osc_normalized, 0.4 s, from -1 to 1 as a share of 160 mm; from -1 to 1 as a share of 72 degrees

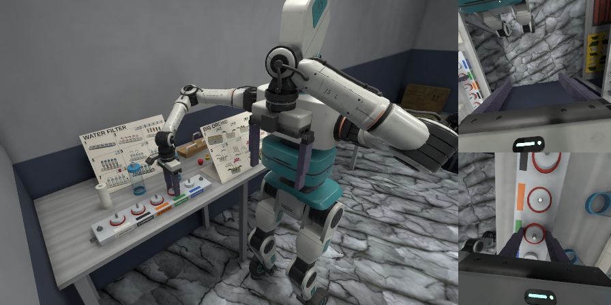R 435 -364 845, 0 0 -100, 0 -100 0, 58. L 406 170 1186, 0 0 -100, 0 100 0, 128. Base. Camera 819 473 1516, -58 -66 -48, -75 67 -2

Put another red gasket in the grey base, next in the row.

[0.000, 0.000, 0.000, 0.000, 0.000, 0.000, -0.15, 0.000, 0.000, 0.000, 0.000, 0.000, 0.000, -1.00, 0.000, 0.000, 0.000]
